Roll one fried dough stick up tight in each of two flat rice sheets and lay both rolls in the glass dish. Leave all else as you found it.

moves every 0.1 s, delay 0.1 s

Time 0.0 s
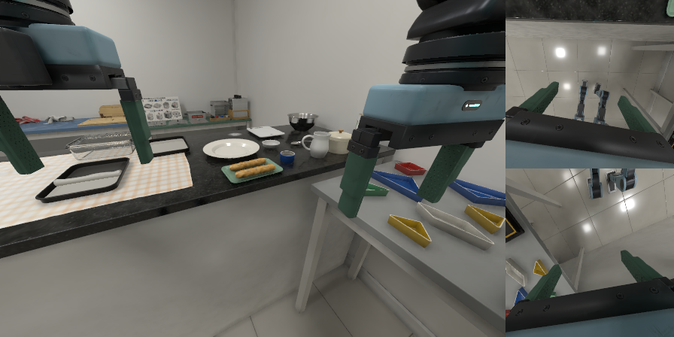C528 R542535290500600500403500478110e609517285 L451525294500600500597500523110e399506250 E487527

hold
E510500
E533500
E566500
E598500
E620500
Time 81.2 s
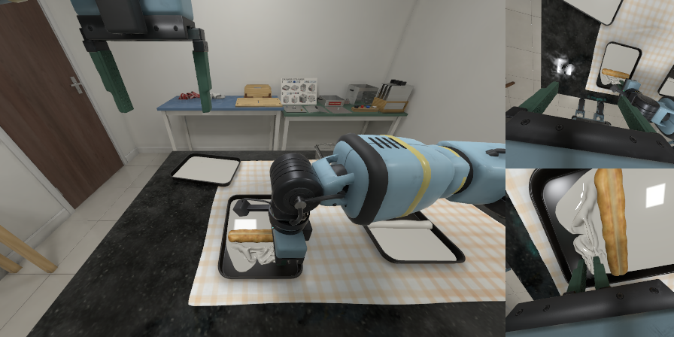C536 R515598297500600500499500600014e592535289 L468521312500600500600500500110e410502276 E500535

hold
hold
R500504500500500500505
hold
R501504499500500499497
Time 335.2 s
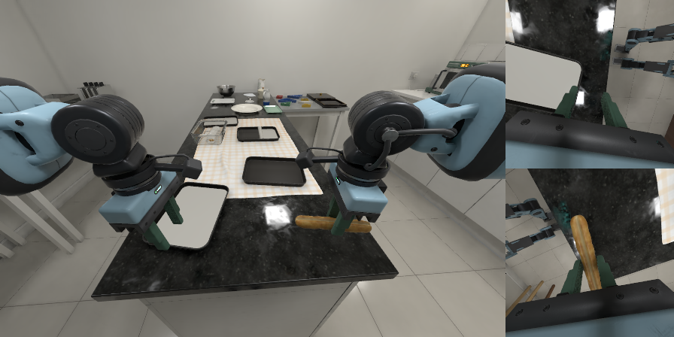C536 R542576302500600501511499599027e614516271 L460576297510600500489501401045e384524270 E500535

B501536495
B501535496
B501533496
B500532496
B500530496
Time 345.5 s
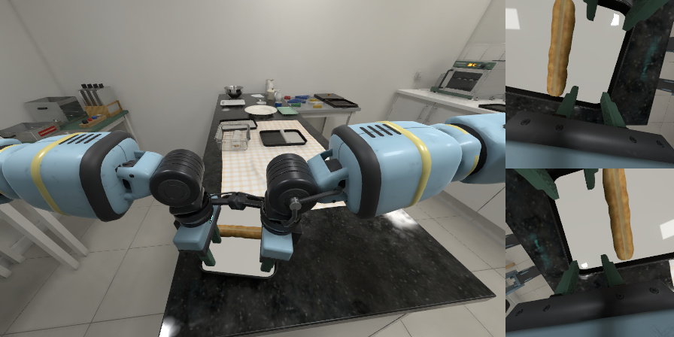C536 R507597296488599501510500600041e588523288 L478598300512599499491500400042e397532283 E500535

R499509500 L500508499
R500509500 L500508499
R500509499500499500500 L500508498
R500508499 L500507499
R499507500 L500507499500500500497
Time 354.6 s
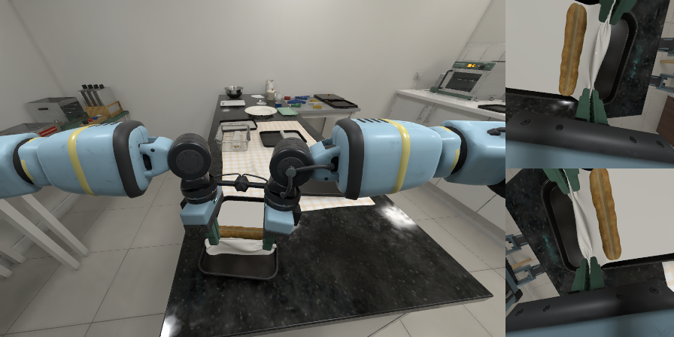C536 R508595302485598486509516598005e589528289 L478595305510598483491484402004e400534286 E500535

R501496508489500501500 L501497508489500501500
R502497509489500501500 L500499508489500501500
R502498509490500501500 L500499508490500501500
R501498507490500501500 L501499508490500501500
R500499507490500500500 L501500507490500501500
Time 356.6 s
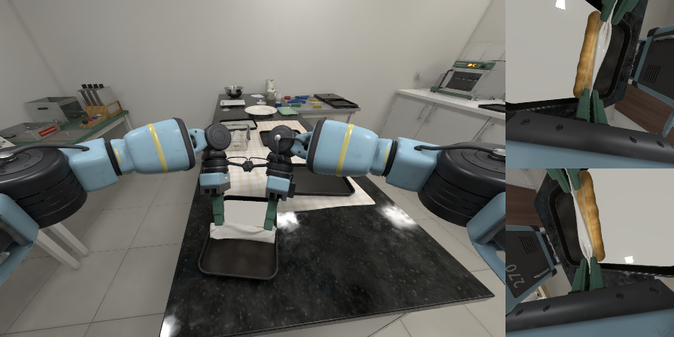C536 R509593313481581445508557582005e579541294 L479593316507581442492443418004e420542294 E500535

R502502507 L501501506
R502501508 L501500507
R501501508 L501501507501499500500
R501501508 L501502507
R500502508 L501503507500500500500
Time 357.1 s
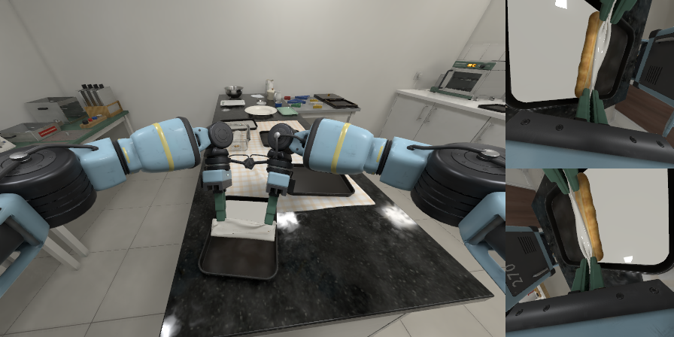C536 R510593317481581445508557581005e576541295 L479594319507582443493443418004e423543294 E500535

R500503507 L501503507
R500503506 L501503505
R500502505 L501503504
R500503503 L500503504
R500503503 L499503504
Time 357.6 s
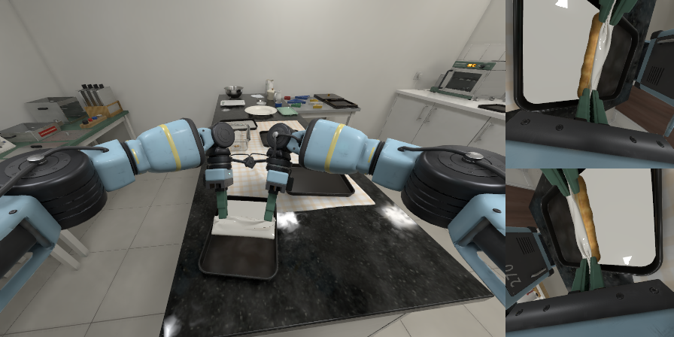C536 R510595320481581445508557581005e573543295 L480595322507582443493443418004e427544295 E500535

R500503502
hold
R500501500
hold
hold
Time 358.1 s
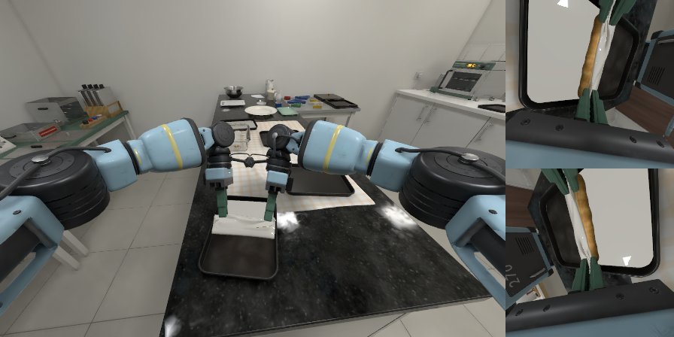C536 R510595321481581445508557581005e572543295 L480595323507582443493443418004e428544295 E500535

hold
L500503500
hold
hold
hold
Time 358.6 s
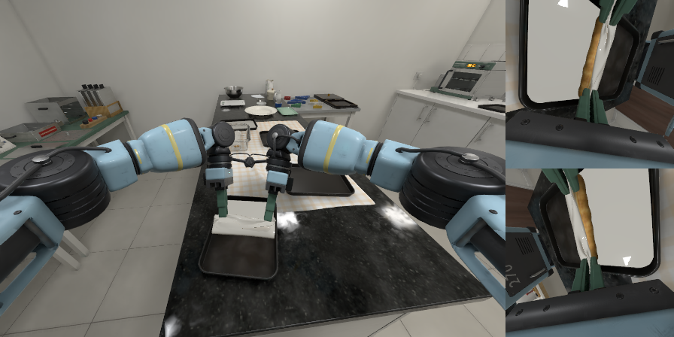C536 R510595321481581445508557581005e572543295 L480595323507582443493443418004e428544295 E500535

hold
hold
hold
hold
hold
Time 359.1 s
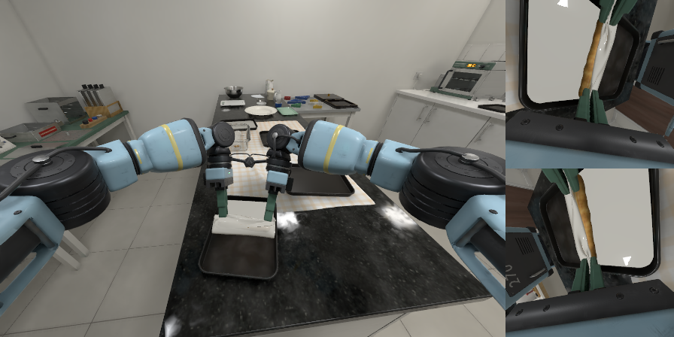C536 R510595321481581445508557581005e572543295 L480595323507582443493443418004e428544295 E500535

hold
hold
hold
hold
hold
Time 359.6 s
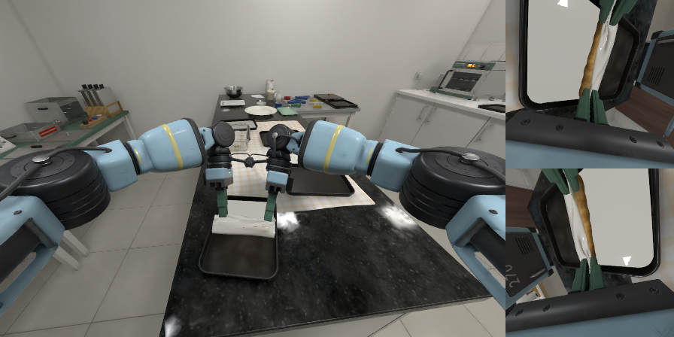C536 R510595321481581445508557581005e572543295 L480595323507582443493443418004e428544295 E500535

hold
hold
hold
hold
hold
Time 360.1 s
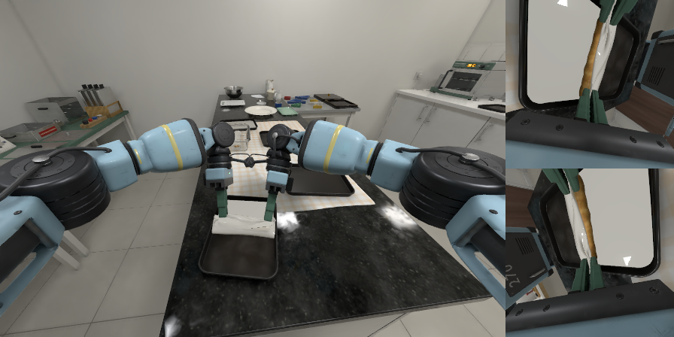C536 R510595321481581445508557581005e572543295 L480595323507582443493443418003e428544295 E500535

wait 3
R500498501501500500500 L500499500501500500500
R500496502502500500500 L500497501502500500500
R500495502503500500500 L499495502502500500500
R500494502503500500500 L499494503502500499500
R500495502503500500500 L500495503503500499500
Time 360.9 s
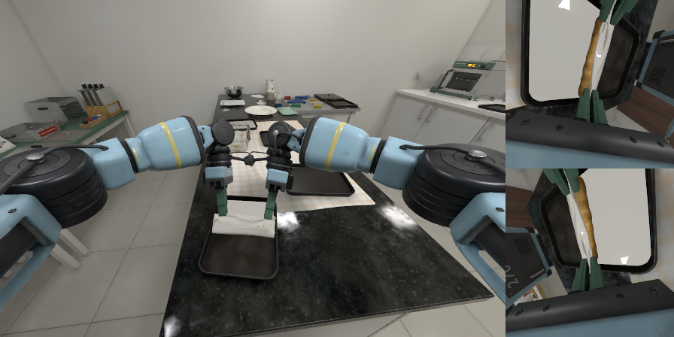C536 R510594321481583447508555583005e573542295 L479594324507583444493445417004e427543295 E500535

R500496503504500500500 L500496504504500500500
R500498506506500499500 L500497506506500500500
R500498509507500499500 L500497508507500499500
R501498511508500499500 L501498510508500499500
R501498512509500499500 L501500511509500499500
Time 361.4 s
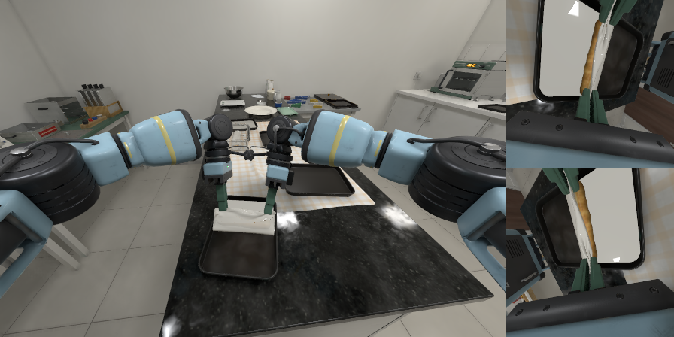C536 R510592324482588456508546588005e574539295 L480592327508588453492454412003e425541294 E500535

R502500512510500499500 L502500512510500499500
R502501512510500499500 L501500513510500499500
R502502513511500499500 L501501513511500499500e496492499
R502503513512500499500 L502503513512500499500
R501503512512500499500 L502504513512500499500
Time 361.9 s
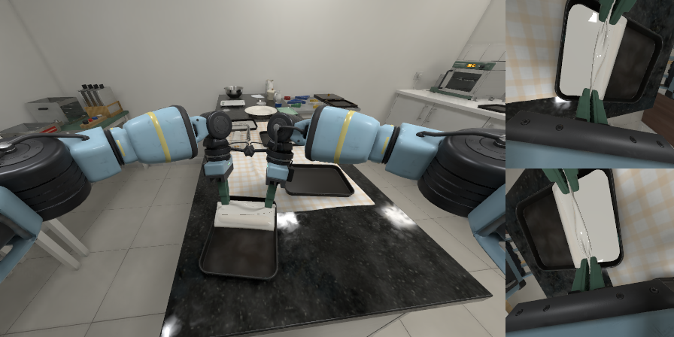C536 R511593332483595474509528596004e576536294 L480593334510595471492472404003e423539294 E500535

R502506511512500499500 L501506512512500499500
R501505511511500499500 L501505511511500499500
R501505509509500499500 L501506509509500499500
R501506507507500500500 L500507508507500499500
R501507505506500500500 L499507506507500499500
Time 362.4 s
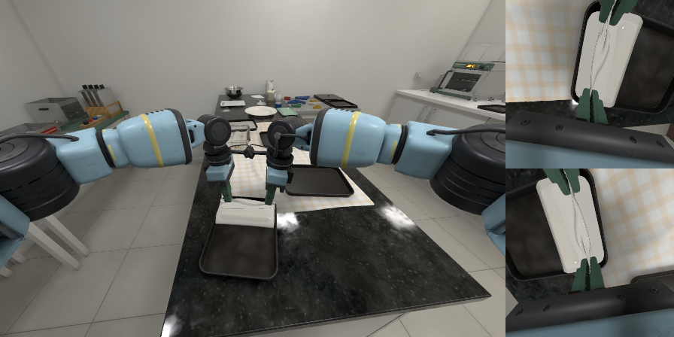C536 R511596337485599493509508599004e579534293 L481596340511599490491491401003e419538293 E500535

R500508504505500499500 L500507504506500500500
R500507504505500499500 L500506504504500500500
R500507503 L500506503503500500500
R500506503502500500500 L500506503e500499500
R500506502e499500501 L500505502501500500500
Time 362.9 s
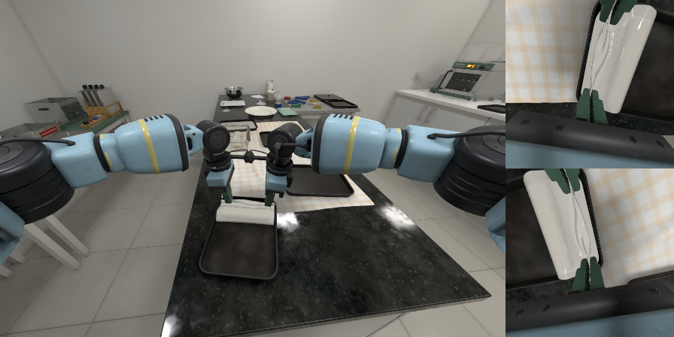C536 R512600339486599501509501600004e580534293 L481600342512599498491499400003e417539293 E500535

R501505502 L500504501
L499501500501500500500
hold
hold
hold
R500500500500500500514 L500501500500500500510
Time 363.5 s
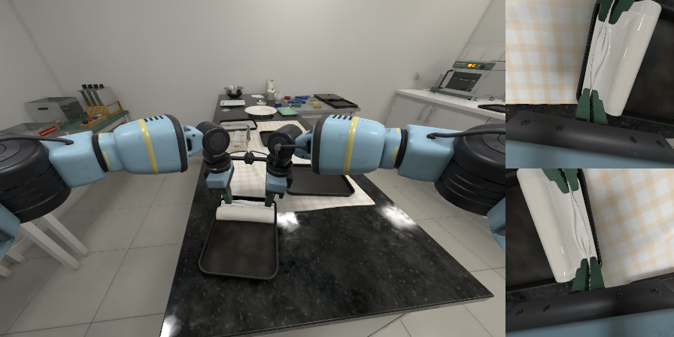C536 R512600340486599501509500600004e580534293 L481600342512599499491500400003e417538292 E500535

R500500500500500500509
L500500500
hold
hold
hold
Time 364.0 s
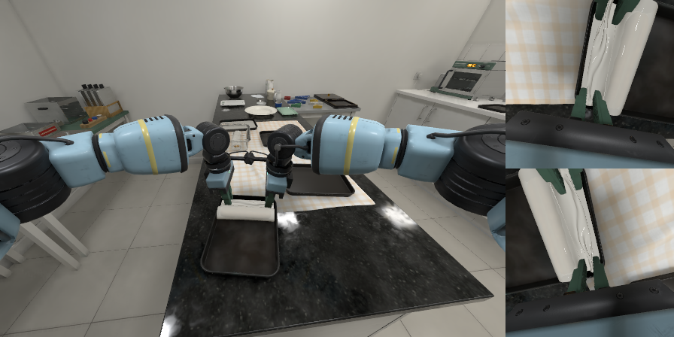C536 R512601340486599501509500600013e580534293 L481601342512599499491500400013e417538292 E500535

R500499500 L500499500
R500497499 L500498500
R500494499 L500495500
R499491500 L500491500
R499490499501500501534 L500490499500500500534
R498492497501500502500 L501492497500500499500
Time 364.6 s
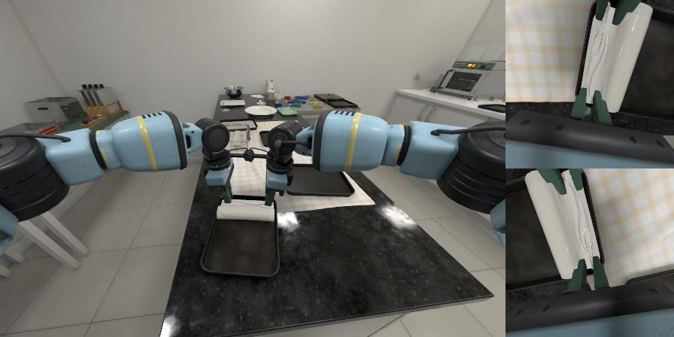C536 R511597339485599502509500600013e580533293 L481598342512599499491500400013e417537292 E500535

R499493495501500502500 L501494495501500498500
R498492493502500503500 L501494494
R497492492502500504500 L502494493501500499500
R498493491502500505500 L503493491502500498500
R497496490502500505500 L502495490502500498500
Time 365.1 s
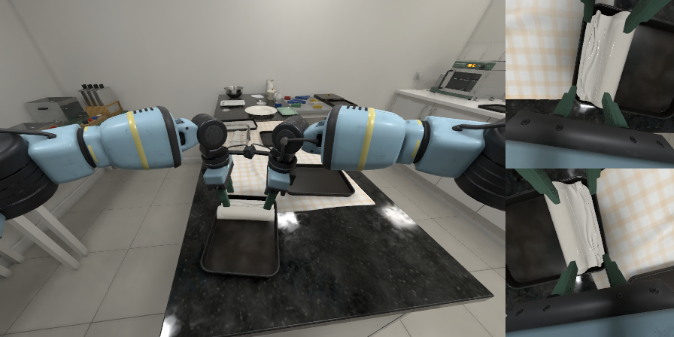C536 R510593336480598505509497600047e584530291 L482594339514599501491502400047e414535291 E500535

R496498490502500505500 L502497489501500498500e491495496
R495499490503499505500 L502499489501500497500
R496500490503499505500 L502500490502500497500
R497502490502500505500 L501502490502501498500
R498501492502500505500 L500501491501501498500
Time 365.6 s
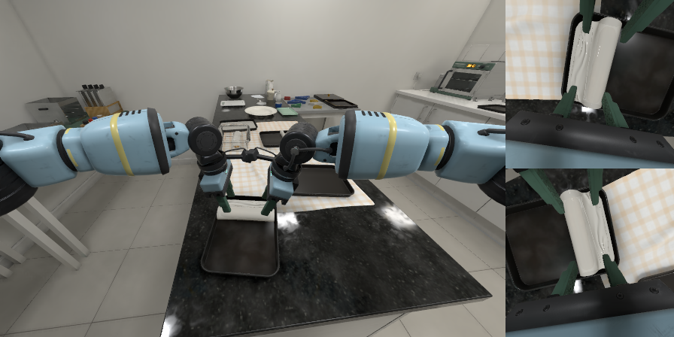C536 R508593331471595510509493599047e591530289 L483594333519598505491507401047e408534289 E500535

R498502493501500504500 L501501493501500498500
R498502494501500503500 L502502494501500498500
R498502496501500502500 L502502495501500499500
hold
hold
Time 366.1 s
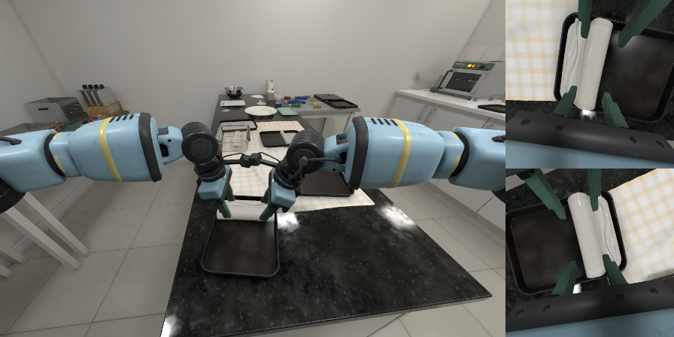C536 R507594328465593512510491599047e595532288 L483595330521597507491509401047e405535288 E500535

hold
R500502500 L500502501
R499504501 L500504501
R498506501 L501507501
R497507501 L502508501
R496508501 L502508501
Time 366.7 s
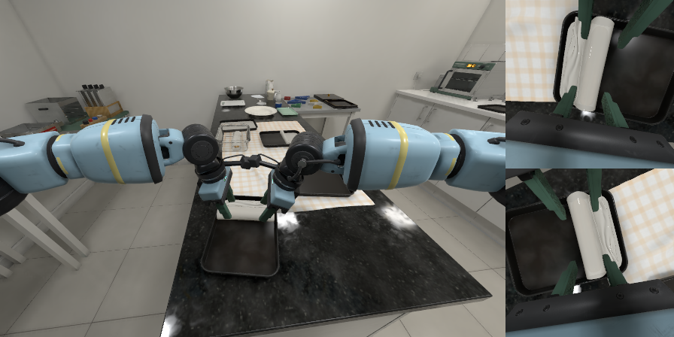C536 R507596328465593512510491599047e594532288 L484596330521597507491509401047e405536288 E500535

R496508502500499500500 L502509501
R497507502 L502509501
R498506502 L501507501e502500501
R498506501e497501501 L501505501
R499505501 L501504500
